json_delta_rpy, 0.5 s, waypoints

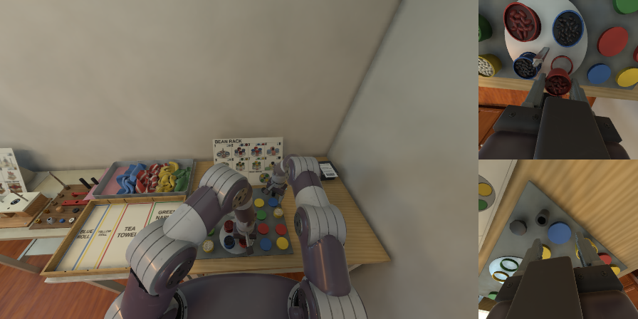R 558 -211 65, 0 0 -100, -62 -79 0, 67. L 324 -33 81, -1 1 -100, -5 -100 -1, 48. Base. Camera 27 -5 866, 72 -2 -69, -3 -100 0

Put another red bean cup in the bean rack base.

{"right": {"position": {"x": -0.8, "y": 0.8, "z": 0.6}, "rotation": {"roll": 0.0, "pitch": 0.0, "yaw": 0.3}}, "left": {"position": {"x": 7.6, "y": -7.6, "z": -6.1}, "rotation": {"roll": -0.6, "pitch": -0.3, "yaw": -0.5}, "grip": 0.41}, "base": {"forward": 0.6, "left": -0.5, "turn_left": 0.0}}
